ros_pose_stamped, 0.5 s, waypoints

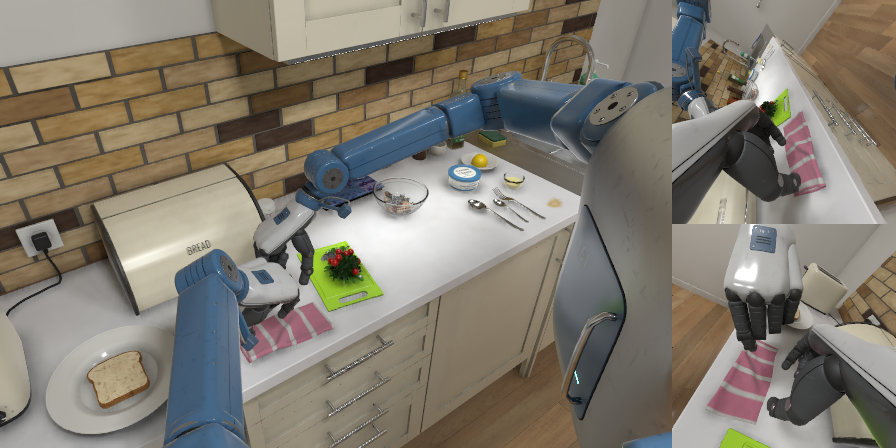R 654 -371 1002, -6 8 -100, 84 55 0, 38, tips 21 25 176, 21 107 178, 9 62 105, -14 57 94, -30 55 85. L 660 -244 1004, 25 -22 -94, 61 79 -2, 38, tips 21 -26 176, 21 -108 178, 9 -62 106, -14 -57 94, -30 -55 84. Camera 370 439 1765, 16 -80 -58, -98 -19 -2
right_pose: {position: {x: 0.6536, y: -0.3705, z: 1.0024}, orientation: {x: -0.475, y: -0.879, z: -0.021, w: 0.043}}
right_gripper: {position: 0.0381}
right_thumb: {thumb_x: 0.0212, thumb_y: 0.0251, thumb_z: 0.1764}
right_index: {index_x: 0.0215, index_y: 0.1073, index_z: 0.1779}
right_middle: {middle_x: 0.0093, middle_y: 0.0617, middle_z: 0.1050}
right_ring: {ring_x: -0.0139, ring_y: 0.0571, ring_z: 0.0942}
right_little: {little_x: -0.0300, little_y: 0.0552, little_z: 0.0845}
left_pose: {position: {x: 0.6597, y: -0.2444, z: 1.0038}, orientation: {x: 0.315, y: 0.934, z: -0.065, w: 0.157}}
left_gripper: {position: 0.0379}
left_thumb: {thumb_x: 0.0209, thumb_y: -0.0256, thumb_z: 0.1764}
left_index: {index_x: 0.0212, index_y: -0.1076, index_z: 0.1780}
left_middle: {middle_x: 0.0090, middle_y: -0.0620, middle_z: 0.1056}
left_ring: {ring_x: -0.0140, ring_y: -0.0570, ring_z: 0.0940}
left_little: {little_x: -0.0300, little_y: -0.0554, little_z: 0.0844}

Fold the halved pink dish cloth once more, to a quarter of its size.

right_pose: {position: {x: 0.6672, y: -0.3373, z: 0.9643}, orientation: {x: -0.432, y: -0.899, z: -0.029, w: 0.061}}
right_gripper: {position: 0.0378}
right_thumb: {thumb_x: 0.0212, thumb_y: 0.0255, thumb_z: 0.1764}
right_middle: {middle_x: 0.0093, middle_y: 0.0617, middle_z: 0.1051}
right_ring: {ring_x: -0.0139, ring_y: 0.0571, ring_z: 0.0943}
right_little: {little_x: -0.0297, little_y: 0.0552, little_z: 0.0845}
left_pose: {position: {x: 0.6229, y: -0.2813, z: 0.9637}, orientation: {x: 0.414, y: 0.880, z: -0.098, w: 0.212}}
left_gripper: {position: 0.0381}
left_thumb: {thumb_x: 0.0210, thumb_y: -0.0253, thumb_z: 0.1764}
left_middle: {middle_x: 0.0087, middle_y: -0.0623, middle_z: 0.1052}
left_ring: {ring_x: -0.0141, ring_y: -0.0571, ring_z: 0.0939}
left_little: {little_x: -0.0295, little_y: -0.0553, little_z: 0.0844}
